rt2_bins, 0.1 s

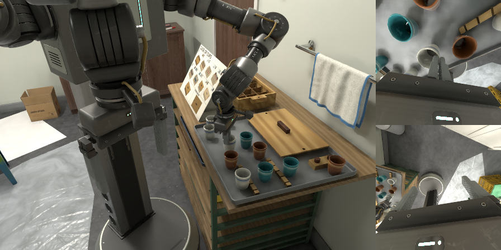R 544 -275 430, 0 0 -100, 0 -100 0, 110. L 331 258 88, -2 10 -100, 23 -97 -10, 5. Base. Camera 863 -449 718, -62 58 -53, 71 70 -7

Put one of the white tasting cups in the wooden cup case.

0 128 128 128 128 128 128 0 128 128 136 128 128 128 255 128 128 128
